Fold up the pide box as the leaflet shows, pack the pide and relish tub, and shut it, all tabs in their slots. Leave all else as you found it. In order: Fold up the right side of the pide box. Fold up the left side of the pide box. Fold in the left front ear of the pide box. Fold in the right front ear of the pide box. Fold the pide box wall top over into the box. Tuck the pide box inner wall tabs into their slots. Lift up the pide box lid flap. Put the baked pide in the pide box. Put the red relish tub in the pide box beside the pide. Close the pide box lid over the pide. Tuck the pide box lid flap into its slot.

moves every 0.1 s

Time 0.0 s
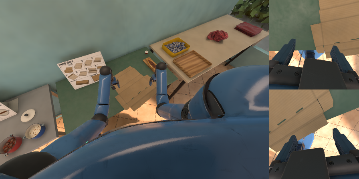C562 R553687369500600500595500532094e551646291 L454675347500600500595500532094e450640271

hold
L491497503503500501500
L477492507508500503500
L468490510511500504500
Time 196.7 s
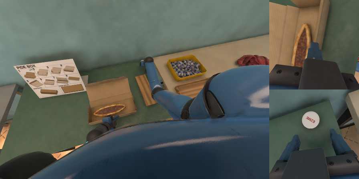C562 R527684429491579560599500514080e543634315 L470672286531574559523555420000e438630172

R498504518
R497504519
R496504518
R496504517
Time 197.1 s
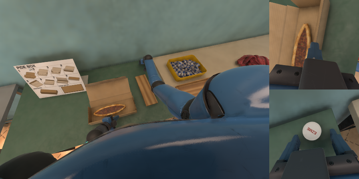C562 R526686437491579560599500514080e541626324 L470672285531574559523555420000e438630172

R497503514
R498501510
R499500506
R500500503
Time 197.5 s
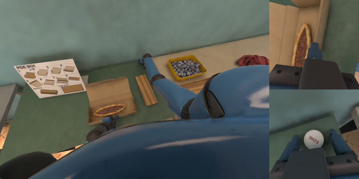C562 R525687442491579560599500514080e540619330 L470672285531574559523555420000e438630172

R500501501
hold
hold
R500499500
R499499499500500500497
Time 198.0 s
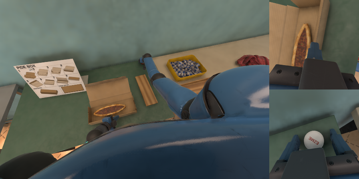C562 R525687443491579560599500514080e540618331 L470672286531574559523555420000e438630172

R499499499500500500496
R499500499500500500508
R500500500500500500497
hold
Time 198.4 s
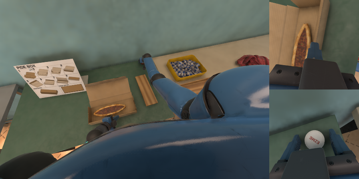C562 R524687442491579560599500514076e540619331 L470672286531574559523555420000e438630172

hold
hold
hold
R500499500500500500497
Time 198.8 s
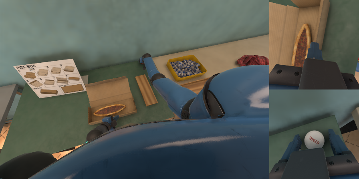C562 R524687443491579560599500514073e540619331 L470672286531574559523555420000e438630172

hold
R500500500500500500497
hold
R500500499500500500497
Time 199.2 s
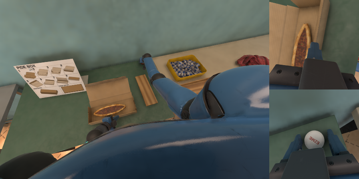C562 R524687443491579560599500514067e540619331 L470672286531574559523555420000e438630172

hold
R500499500500500500497
hold
R500500500500500500497
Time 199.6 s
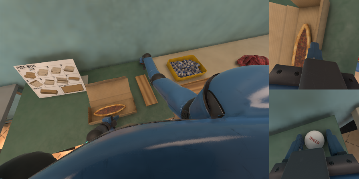C562 R524687443491579560599500514061e540619331 L470672286531574559523555420000e438630172

hold
R500500500500500500497
hold
R500499500500500500497
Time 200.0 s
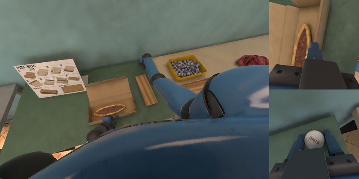C562 R524687443491579560599500514055e540619331 L470672286531574559523555420000e438630172

hold
R500500500500500500497
hold
R500500500500500500497
hold
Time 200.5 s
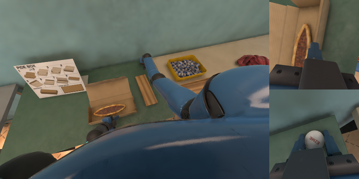C562 R524687443491579560599500514048e540619331 L470672286531574559523555420000e438630172

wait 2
R500498500
R500496499 L500500500
R500492499e500494499 Le499494500
R500488500e500486501 Le499488500
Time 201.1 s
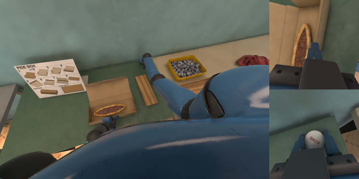C562 R524686442491580560599500514048e540619330 L470673286531574559523555420000e438630172

R500485500e500483501 L500501499e500484500
R500483499e500483500 Le500484501
R500481500e500481500 Le500482501
R500481500e500480500 L500500500e500482502
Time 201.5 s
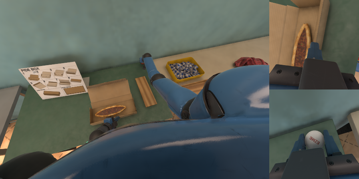C562 R524686443491579560599500514048e540619331 L470681285531574559523555420000e438631172

R500481500e500481500 Le500483502
R500482500e500483500 Le500484502
R500485500e500485500 Le500487502
R500488500e500488500 L500499500e500489502
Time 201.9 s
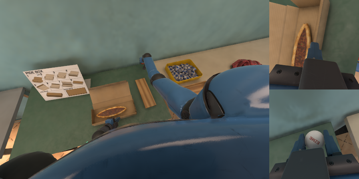C562 R524686443491580560599500514048e540619331 L470689286531574559523555420000e438631173

R500491500e500491500 Le500492502
R500494500
hold
hold
